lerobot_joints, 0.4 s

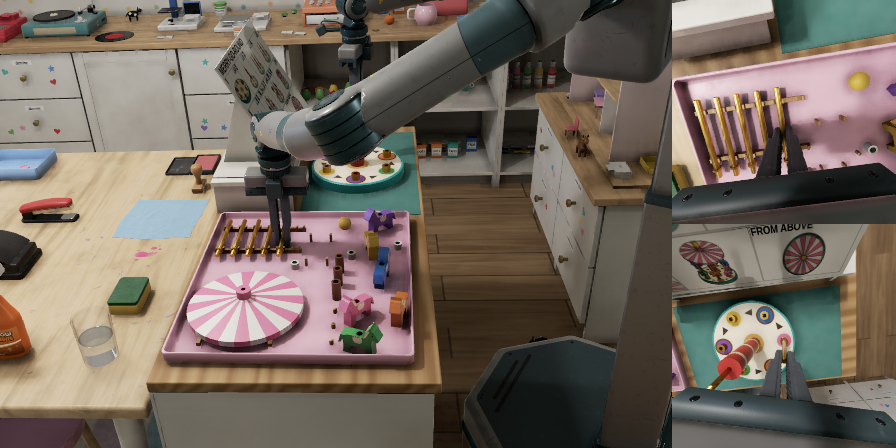R joints 73 18 -84 71 -106 85 39, 700 -91 920, 0 -1 -100, 24 -97 1, 9. L joints 53 46 -76 81 67 -73 153, 613 374 782, 0 0 -100, -88 -48 0, 9. Torso joints 825. Base. Camera -223 1376 1570, 49 -71 -50, -84 -54 -5
{"right_j1.pos": 72.8, "right_j2.pos": 17.7, "right_j3.pos": -84.3, "right_j4.pos": 71.2, "right_j5.pos": -105.9, "right_j6.pos": 85.4, "right_j7.pos": 39.2, "right_grip.pos": 7, "left_j1.pos": 53.2, "left_j2.pos": 46.4, "left_j3.pos": -76.3, "left_j4.pos": 80.7, "left_j5.pos": 66.8, "left_j6.pos": -72.7, "left_j7.pos": 153.5, "left_grip.pos": 7, "t1.pos": 824.7, "forward.pos": 0.0, "left.pos": 0.0, "turn_left.pos": 0.0}

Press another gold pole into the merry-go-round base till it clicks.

{"right_j1.pos": 72.8, "right_j2.pos": 17.7, "right_j3.pos": -84.3, "right_j4.pos": 71.3, "right_j5.pos": -105.9, "right_j6.pos": 85.5, "right_j7.pos": 39.3, "right_grip.pos": 20, "left_j1.pos": 54.2, "left_j2.pos": 48.2, "left_j3.pos": -75.3, "left_j4.pos": 84.7, "left_j5.pos": 67.6, "left_j6.pos": -74.7, "left_j7.pos": 155.0, "left_grip.pos": 0, "t1.pos": 824.8, "forward.pos": 0.0, "left.pos": 0.1, "turn_left.pos": 0.0}
